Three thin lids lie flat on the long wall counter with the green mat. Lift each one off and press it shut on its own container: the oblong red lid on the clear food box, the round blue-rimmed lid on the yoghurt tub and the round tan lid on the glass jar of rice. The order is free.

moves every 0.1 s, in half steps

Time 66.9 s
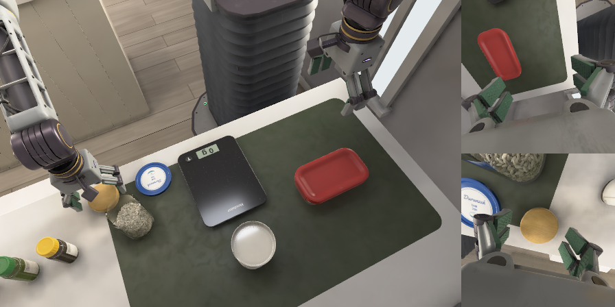C561 R413666316500600500410500457096e375575405 L551621357500600500456500590112e620570430

R502518504
R502514504
hold
R499498503
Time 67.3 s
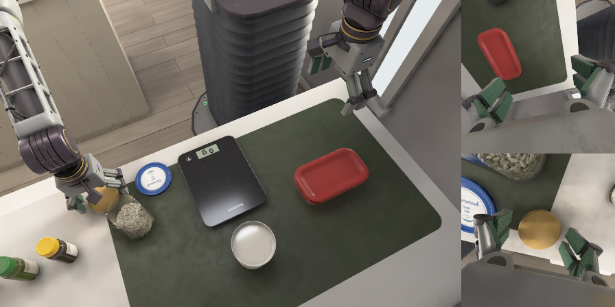C561 R413670316500600500410500457096e376577404 L551621357500600500456500590112e620570430

R499496503500500500464
hold
hold
hold
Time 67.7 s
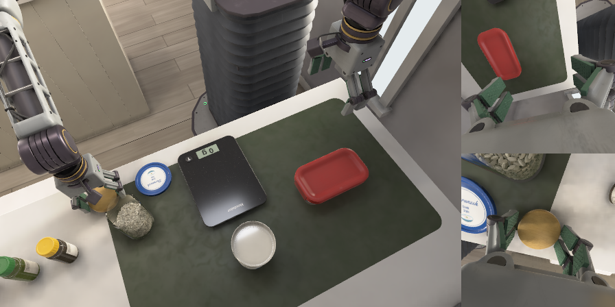C561 R413670316500600500410500457072e376577404 L551621357500600500456500590112e620570430

hold
hold
hold
R501484502
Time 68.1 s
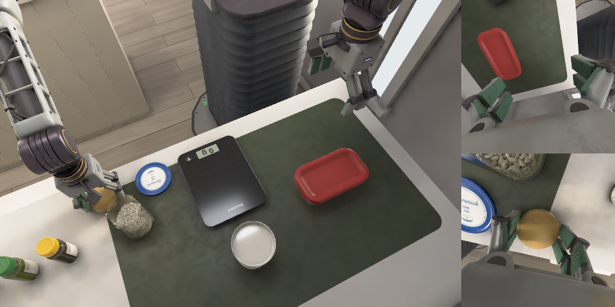C561 R413669316500600500410500457072e376577404 L551621357500600500456500590112e620570430

R502464504
R502442504
R502424504
R502414504
